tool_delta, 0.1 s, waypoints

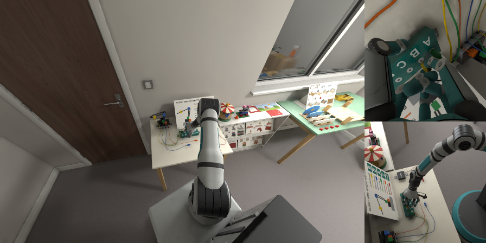R 36 906 776, -44 83 33, -19 -45 87, 47, tips 0 -61 146, 10 -5 147, -12 -18 92, -8 8 147, 14 5 119. Base. Camera 966, 0 71 71, 100 0 0

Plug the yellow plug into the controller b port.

R500499502500500500486t500499500i487507491m500501502r512490491l502501497
